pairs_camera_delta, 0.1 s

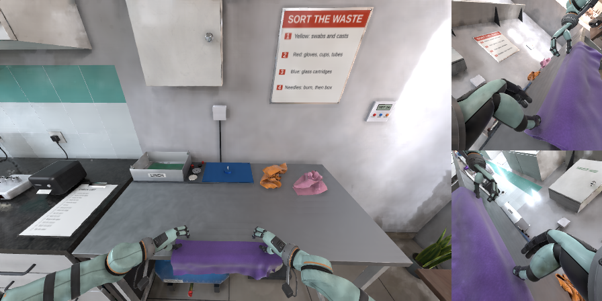R 122 341 564, -35 50 79, -52 -81 28, 27, tips 13 19 104, 18 58 106, 4 59 105. L -161 339 570, 42 53 74, -61 77 -20, 28, tips 14 -19 104, 18 -59 105, 3 -59 105. Base. Head 1 27. Camera 600, 0 -87 -49

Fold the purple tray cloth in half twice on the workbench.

R: position x=-4 y=-3 z=+8 rotation rx=-0.1 ry=+0.0 rz=-0.1 grip=+4 thumb thumb_x=-1 thumb_y=-4 thumb_z=+1 index index_x=+0 index_y=+1 index_z=+0 middle middle_x=+0 middle_y=-1 middle_z=-1 | L: position x=-3 y=-4 z=+8 rotation rx=+0.0 ry=+0.0 rz=-0.1 grip=+6 thumb thumb_x=-2 thumb_y=+6 thumb_z=+1 index index_x=+0 index_y=+0 index_z=+0 middle middle_x=+0 middle_y=+0 middle_z=+0 | base forward=+0 left=+0 turn_left=+0.0 | head pan=+0.1 tilt=+0.1
